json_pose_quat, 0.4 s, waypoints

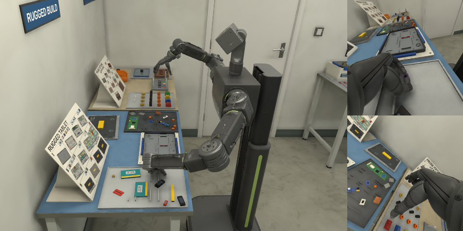R 394 -409 292, 0 0 -100, 100 0 0, 81, tips 13 -10 103, 18 89 104, 3 89 105, -11 90 102, -24 88 86. L 397 216 9, -45 -15 -88, -31 95 0, 5, tips 14 -25 91, 15 -49 92, 5 -36 56, -8 -33 51, -17 -33 46. Base. Camera 434 1302 875, -6 -89 -46, -100 5 3
{"right": {"position": [0.394, -0.409, 0.292], "rotation": [0.002, -0.707, -0.707, 0.000], "gripper": 0.081, "thumb": [0.013, -0.010, 0.103], "index": [0.018, 0.089, 0.104], "middle": [0.003, 0.089, 0.105], "ring": [-0.011, 0.090, 0.102], "little": [-0.024, 0.088, 0.086]}, "left": {"position": [0.397, 0.216, 0.009], "rotation": [0.240, 0.153, -0.958, 0.039], "gripper": 0.005, "thumb": [0.014, -0.025, 0.091], "index": [0.015, -0.049, 0.092], "middle": [0.005, -0.036, 0.056], "ring": [-0.008, -0.033, 0.051], "little": [-0.017, -0.033, 0.046]}, "base": [0.000, 0.000, 0.000]}

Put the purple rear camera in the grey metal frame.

{"right": {"position": [0.394, -0.410, 0.292]}, "left": {"position": [0.397, 0.211, 0.029], "rotation": [0.239, 0.156, -0.957, 0.040], "gripper": 0.000, "thumb": [0.015, -0.030, 0.089], "index": [0.016, -0.045, 0.090], "middle": [0.005, -0.037, 0.056], "ring": [-0.008, -0.034, 0.050]}}
